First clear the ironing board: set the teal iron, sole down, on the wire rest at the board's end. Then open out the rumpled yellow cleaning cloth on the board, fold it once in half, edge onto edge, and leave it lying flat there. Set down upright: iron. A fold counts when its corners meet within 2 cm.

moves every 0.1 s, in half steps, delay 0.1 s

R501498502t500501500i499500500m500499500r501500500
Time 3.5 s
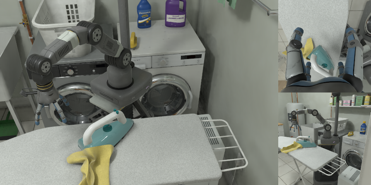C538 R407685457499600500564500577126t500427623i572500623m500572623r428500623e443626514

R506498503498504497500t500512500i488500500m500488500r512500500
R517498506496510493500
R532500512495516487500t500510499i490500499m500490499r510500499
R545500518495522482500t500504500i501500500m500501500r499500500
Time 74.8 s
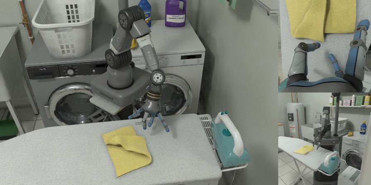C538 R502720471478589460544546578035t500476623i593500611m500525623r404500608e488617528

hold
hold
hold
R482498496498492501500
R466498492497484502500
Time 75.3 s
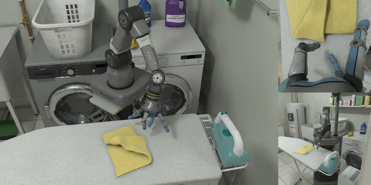C538 R502720471478589460544545578035t500476623i593500611m500525623r404500608e488617527

R452498488496478500500
R446498485496474500500
R443498484497472502500
R446500485495472503500
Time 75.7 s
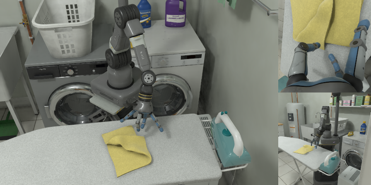C538 R491720468485588454529548583035t500476623i593500611m500525623r404500608e480615528

R456506483497480502500
R470510480498488501500
R482512476498494501500
R490512474
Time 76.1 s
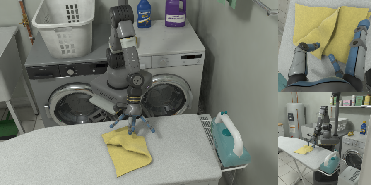C538 R484722464490587451517550585035t500476623i593500611m500525623r404500608e477615526

R492506473
R493500472
R503498477
R517498486
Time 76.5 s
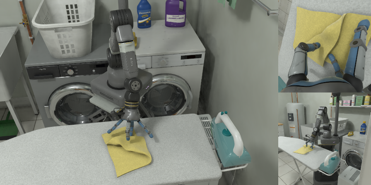C538 R482724458490586451516550585035t500476623i593500611m500525623r404500608e477617521

R525496495
R526496501
R518496504
R505498502
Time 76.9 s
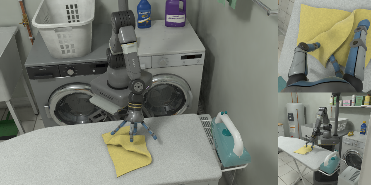C538 R487723457490586450516551585035t500476623i593500611m500525623r404500608e480618521

hold
hold
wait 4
Rt500504500m500496500
hold
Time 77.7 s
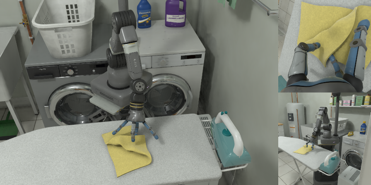C538 R487723457490586450516551585034t500477623i593500611m500524623r404500608e480618521

Rt500504500m500496500
Rt500504500m500496500
Rt500504500m500496500
Rt500504500m500496500
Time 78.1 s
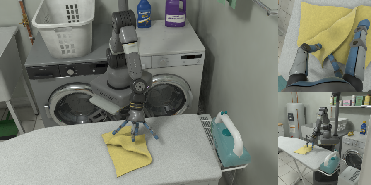C538 R487723457490586450516551585025t500482623i593500611m500520623r404500608e480618521

Rt500504500m500496500
Rt500504500m500496500
Rt500504500m500495500
Rt500504500m500495500
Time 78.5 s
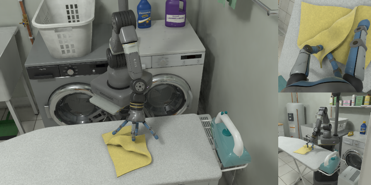C538 R487723457490586450516551585016t500486623i593500611m500515623r404500608e480618521

Rt500504500m500495500
Rt500504500m500495500
Rt500504500m500495500
Rt500504500m500495500
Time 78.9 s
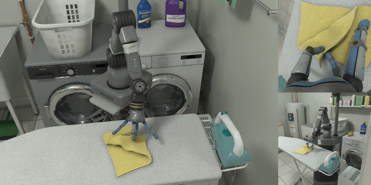C538 R487723457490586450516551585005t500492623i593500611m500510624r404500608e480618521

Rt500505500m500494499
Rt500505500m500493500
Rt500506499m500491501
Rt500505498m500490499
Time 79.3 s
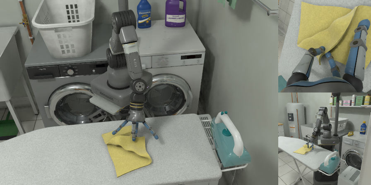C538 R487723457490586450516551585003t500493625i593500611m500509627r404500608e480618521

Rt500511494i502500498m500484490r502500502
Rt500517490i499500501m500476484r505500504
R498498501t500519489i496500503m500472481
Ri495500504r505500504
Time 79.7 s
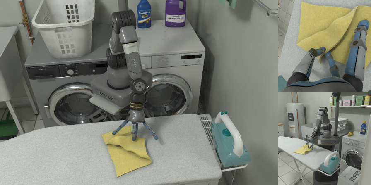C538 R487723457490586450516551585000t500495624i591500613m500508627r407500611e480618521

Ri495500504r505500504
Ri495500504r505500504
Ri497500502r506500504
Ri498500501r506500504
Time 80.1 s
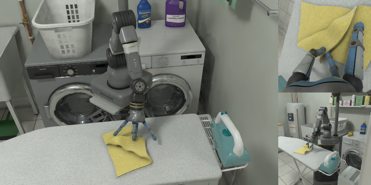C538 R487723457490586450516551585000t500496624i586500617m500509627r413500616e480618521

Rr506500504
Ri497500501r506500503
Ri496500502r505500503
R496494497503504496500i495500503
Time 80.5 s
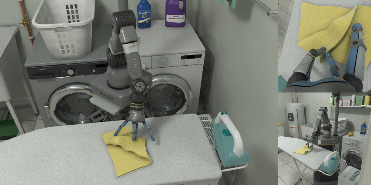C538 R487723457490586450516551585000t500496624i583500618m500509627r419500620e480618521

R493486492508510493500i494500503r504500502
R490478490513518490500r502500501
R489474488515522487500i497500501
R489474485519522485500i498500501r501500500
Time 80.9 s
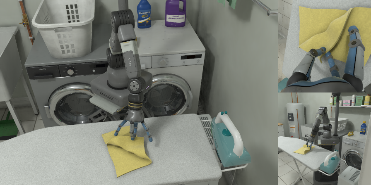C538 R486720455491591459530542586000t500496624i577500621m500508627r422500621e477617521

R487474482519522485500
R487476477521524484500r501500500
R486478476521526484500r501500500
R484480475520526482500i499500500
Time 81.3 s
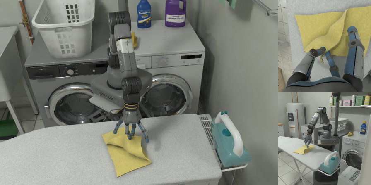C538 R484715451495596472547527584000t500496624i576500622m500508627r424500621e475618519

R483482473518526483500
R482486471519524485500
R480490472519524485500
R479494471519526485500
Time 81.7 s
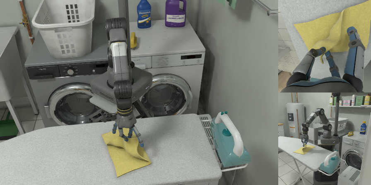C538 R480712444505599488566506575000t500496624i575500622m500508627r425500622e472623511

R478498469519526485500
R479502471518524483500
R480506472518524483500
R480508472519526485500
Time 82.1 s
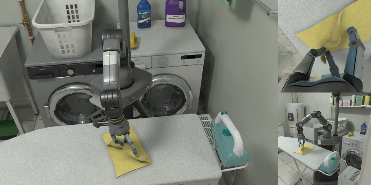C538 R476713438516599501579487560000t500496624i575500622m500508627r425500622e467632501

R480512472521526484500
R480520472519524485500
R476532470517522486500
R475540468514518488500
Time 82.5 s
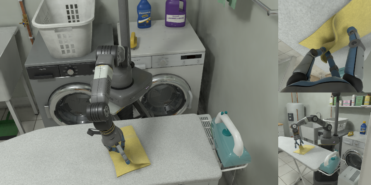C538 R472717432528595511586470542000t500496624i575500622m500508627r425500622e462647491

R481540474506510494500
R488532484
R496514493
R497502499
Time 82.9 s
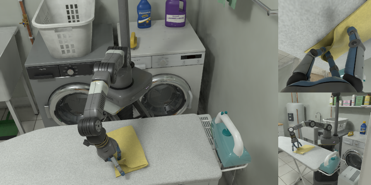C538 R469724428531594513587466537000t500495624i575500622m500508627r425500622e460659487

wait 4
Rt500516490i501500500m500473483
Rt500505494i508500496m500485489r493500497
Rt500490498i514500492m500505495r485500491
Rt500483499i518500488m500515497r485500491
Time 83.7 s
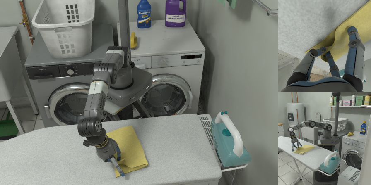C538 R469724428531594512587467537001t500494623i579500620m500509626r421500620e460659487

Rt500480500m500517497r489500493
Rt500487501i509500493r492500494
Rt500495500i504500497m500507500r494500495
Ri502500498
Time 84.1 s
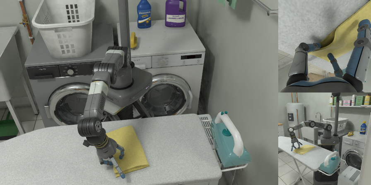C538 R469724428531594512587467537033t500476623i594500610m500522622r408500612e460659487

Rt500501500m500500501
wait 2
Ri500500501
hold
Ri500500501
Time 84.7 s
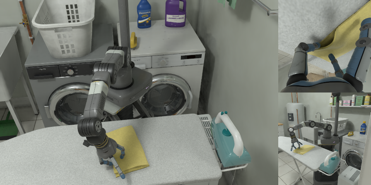C538 R469724428531594512587467537035t500476623i597500608m500524623r404500608e460659487

hold
R501498502
Ri501500499
hold
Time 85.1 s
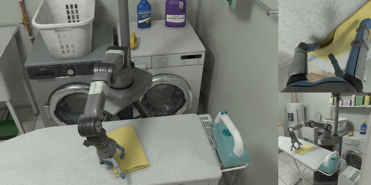C538 R469724428531594512587467537035t500476623i595500610m500524623r404500608e460659487

R499496503
hold
hold
R498498497496502505500
R497498490490502510500
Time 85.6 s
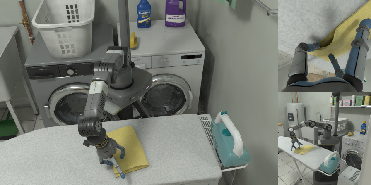C538 R469724427530594512587467537035t500476623i595500610m500524623r404500608e460658487

R497498486485500518500
R495500480480502522500
R495498475479502523500
R494496473479502523500
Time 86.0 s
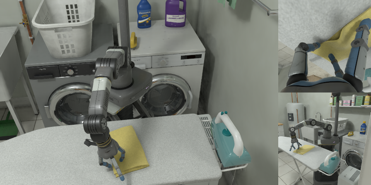C538 R468725423517599500591484539035t500476623i595500610m500524623r404500608e463652489

R493496472479502521500
R493492472479502516500
R493476474484502512500
R494460481491500508500
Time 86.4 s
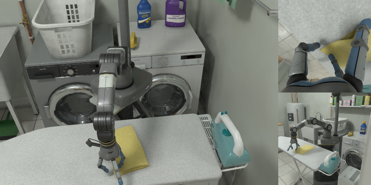C538 R466724416503599485592503539035t500476623i595500610m500524623r404500608e466649490

R499448489493500504500
R505442497495500503500
R518440515
R531438531503500501500
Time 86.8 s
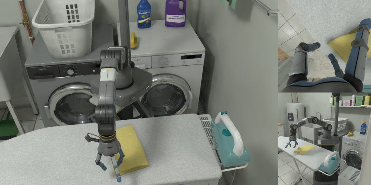C538 R466714414500598481592507539035t500476623i595500610m500524623r404500608e467646492

R542442545506500499500
R545448552507500501500
R550460557509500500500
R555470561512500500500
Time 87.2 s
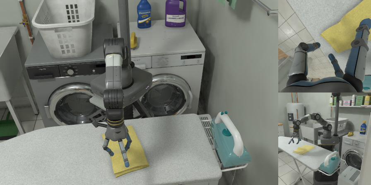C538 R476701424500599485592506539035t500476623i595500610m500524623r404500608e472633501

R557478564512500500500
R559484568512500500500
R558488566513500499500
R556488563511500499500
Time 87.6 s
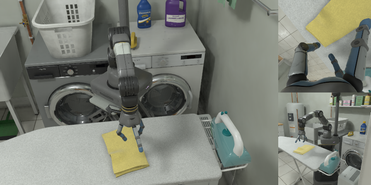C538 R489697438499600493592503539035t500476623i595500610m500524623r404500608e477626508

R544490551509500500500
R532492537507500501500
R515494519
R503496505502500499500
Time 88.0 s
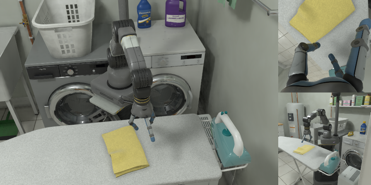C538 R498696447499600498592502539035t500476623i595500610m500524623r404500608e480624512

R498498501
hold
hold
hold
R482512489t500512500m500487500
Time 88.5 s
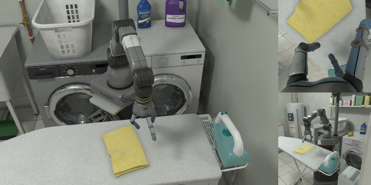C538 R498696448499600499592501539035t500476623i595500610m500524623r404500608e480624512

R464526477
R447540463t500505499m500494498
R436548456t500512494i499500500m500481490r503500503
R430552452t500505498i501500499m500492497r500500501
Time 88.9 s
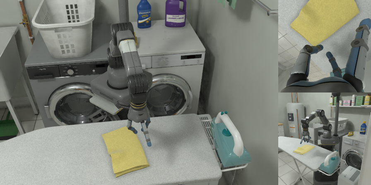C538 R492701443499600499592501539015t500486623i595500610m500514623r404500608e478627508

R429552451t500511495i499500500m500484492r504500503
R433550455t500514491i498500501m500481486r504500504
R442546462t500495503i504500497m500507504r498500498
R461538476t500500501i504500496m500500501r497500497
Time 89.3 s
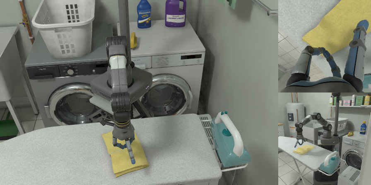C538 R477713433500600500592500539000t500494619i591500613m500502617r408500613e472636498

R481534490t500494503i506500495m500509505r496500496
R493532499t500497502i503500497
R499534503i503500497
R502530499i503500497r499500499
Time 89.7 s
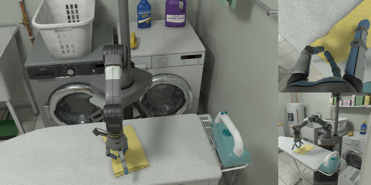C538 R471722429499600499592501539007t500489623i593500611m500510622r405500609e470643493

R503524494i502500498
R505512484i502500498m500501501
R507500480
R506480483i502500498
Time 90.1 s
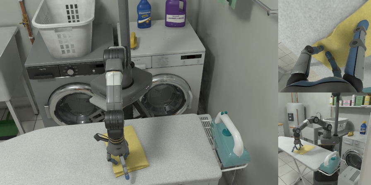C538 R472727427499600499592501539010t500488623i592500612m500511623r404500608e470647491

R505462488
R503456494
R501460497
R500474500
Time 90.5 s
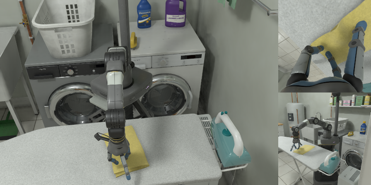C538 R474720424499600499592501539010t500488623i590500614m500512623r404500608e471648491

hold
hold
hold
R488516511
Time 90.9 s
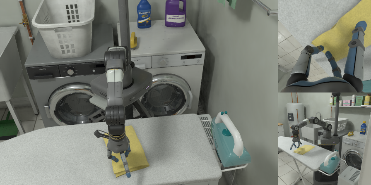C538 R474718424499600499592501539010t500488623i590500614m500512623r404500608e471648491

R478532522
R481538524
R490534519
R495526512
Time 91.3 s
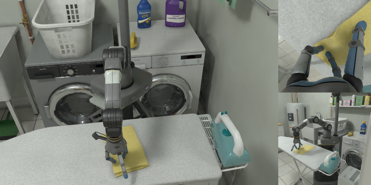C538 R470726428499600499592501539010t500488623i590500614m500512623r404500608e469645492

R497514504
R500506496
R502500492
R504498486
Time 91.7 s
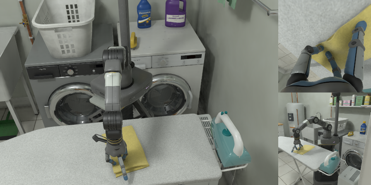C538 R471728427499600499592501539010t500488623i590500614m500512623r404500608e469647491

R506500483
R506500483
R505496484
R503488489
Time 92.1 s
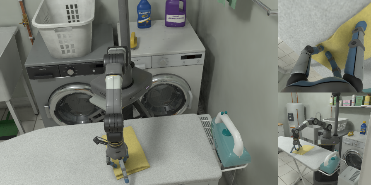C538 R472728424499600499592501539010t500488623i590500614m500511623r404500608e470650490

R503480494
R501462497
R498450501
R497464502
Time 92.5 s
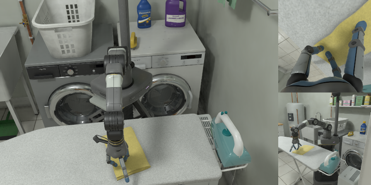C538 R472721423499600499592501539010t500488623i590500614m500512623r404500608e470650490

hold
hold
R499498503
hold
R499494503t500494500m500506500
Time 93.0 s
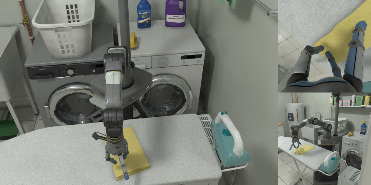C538 R472719423499600499592501539010t500488623i590500614m500512623r404500608e470649490

R501476506t500482500m500518500
R505456513t500473500m500529500
R513440523t500469501m500535500
R522432531t500476500
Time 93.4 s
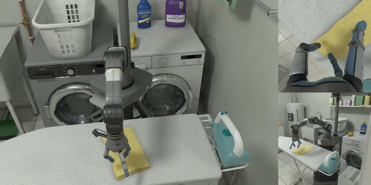C538 R473713424499600499592501539050t500467624i590500614m500531624r404500608e471644493

R534434545
R544444558
R552452567
R555456574
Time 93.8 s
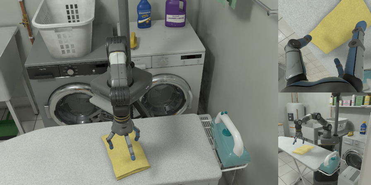C538 R481700435499600499592501539089t500449623i590500614m500551623r404500608e474630504

R556456576502500499500
R555456574
R554456571
R551460566
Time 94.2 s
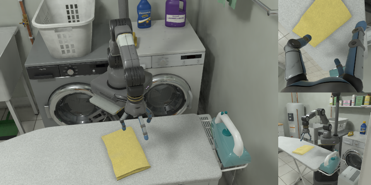C538 R494691451499600499592501539090t500449623i590500614m500552623r404500608e478620517

R541468553
R529478539
R513488520
hold
